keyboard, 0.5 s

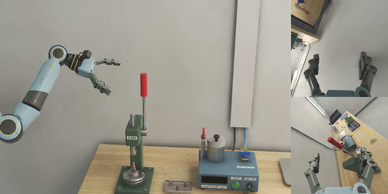R -119 612 1721, 92 39 0, -25 60 -76, 104. L -808 924 2106, 77 54 34, -52 21 83, 104. Camera 1084, 0 37 93, 100 1 0

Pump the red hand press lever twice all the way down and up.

R> d24 f19 w33 k31 e4 l4
